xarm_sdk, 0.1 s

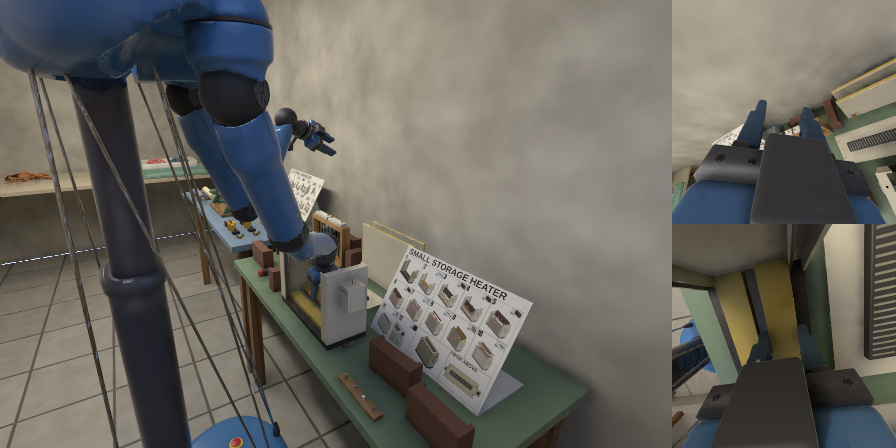R 435 150 54, 1 26 -97, 100 0 1, 40. L 579 318 557, 87 18 -45, -25 -64 -73, 49. Base. Camera -101 -850 708, 49 81 -32, 86 -52 0
right.set_servo_cartesian([435.2, 150.1, 53.9, 179.6, -15.1, 90.1])
right.set_gripper_position(359)
left.set_servo_cartesian([578.9, 317.5, 556.6, -122.1, -31.1, -60.4])
left.set_gripper_position(440)
base.move(0.0, 0.0, 0.0)

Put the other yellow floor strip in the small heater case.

right.set_servo_cartesian([436.5, 148.9, 45.3, 179.6, -14.8, 90.1])
right.set_gripper_position(271)
left.set_servo_cartesian([579.5, 317.4, 556.2, -122.1, -31.0, -60.4])
